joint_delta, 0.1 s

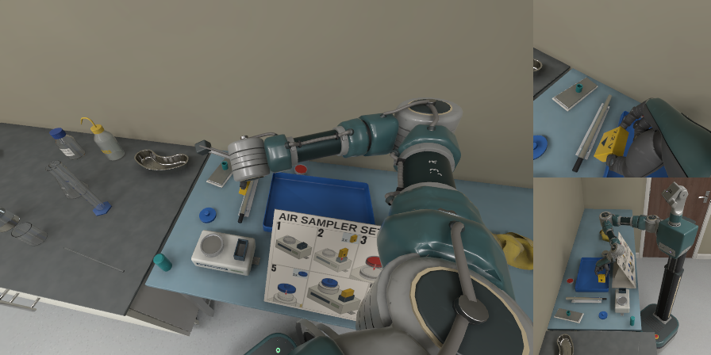R joints 82 61 -95 128 42 -91 119, 487 -212 1058, 14 12 -98, 69 -72 1, 25, tips 17 19 124, 17 73 125, 7 45 63, -10 43 56, -22 42 51. Torso joints 815. Base. Camera 115 -45 1533, 55 -35 -76, -53 -85 0

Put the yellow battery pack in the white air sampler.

R500497500495501502498484t505540485i504462485m500500500r500499501l500500500 B467493530
